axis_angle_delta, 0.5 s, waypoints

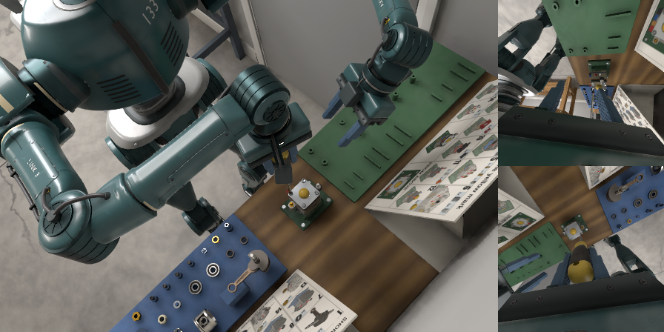R 419 53 238, 0 -1 -100, -29 -96 0, 33. L 416 197 160, -22 -54 -81, 93 -38 0, 60. Base. Camera 692 -94 888, -42 14 -89, 66 72 -20

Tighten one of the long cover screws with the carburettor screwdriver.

right position: 0.2 0.1 -0.2; rotation: 0.00 0.00 -1.00 64.0; gripper: 0.0
left position: 0.0 0.0 0.0
base: 0.0 0.0 0.0
